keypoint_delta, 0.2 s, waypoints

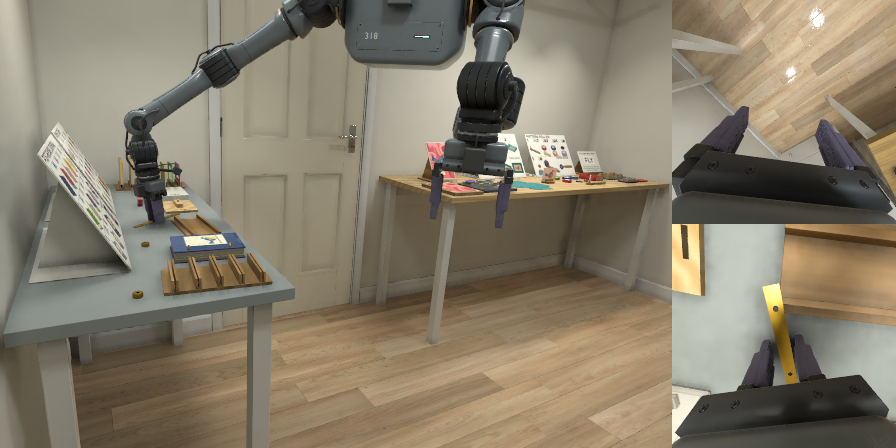R -532 376 1316, 9 99 11, 77 0 -64, 31. L 229 170 717, 0 100 0, 95 0 -31, 94. Base. Camera 397, 2 27 96, 100 -6 0

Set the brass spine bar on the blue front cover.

R500500500523500480475500520 L500500500 B500500500
